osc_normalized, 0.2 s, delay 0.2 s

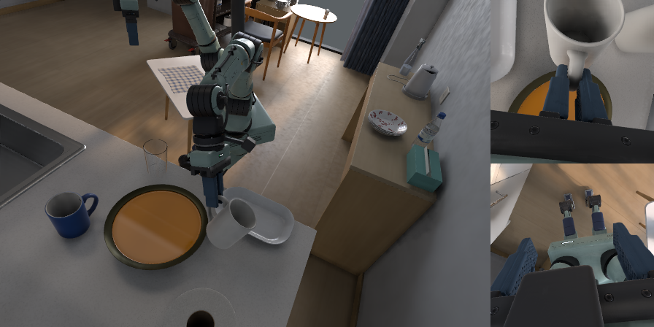R 297 22 279, 0 0 -100, 0 -100 0, 94. L 187 686 180, -1 50 -86, 71 62 35, 14. Camera 339 1069 710, -35 -63 -70, -93 34 15

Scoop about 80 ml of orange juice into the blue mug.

[0.000, 0.000, 0.000, 0.000, 0.000, 0.000, -1.00, 0.120, -0.129, 0.021, -0.083, -0.295, -0.121, 1.00]
